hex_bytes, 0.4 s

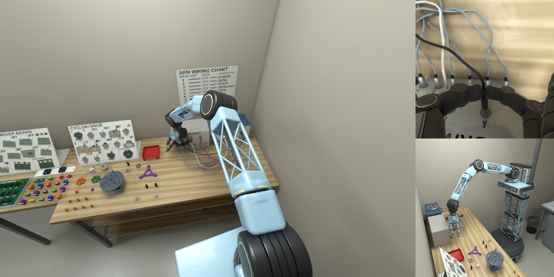R -183 954 873, 9 99 7, -99 10 -12, 0, tips 0 -14 157, 30 116 165, 0 9 160, -30 113 166. Base. Camera 1075, 0 71 70, 100 0 0

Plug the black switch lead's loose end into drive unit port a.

7CD7FC7FE800800800FF0800800800800800800800800800800800800800800800
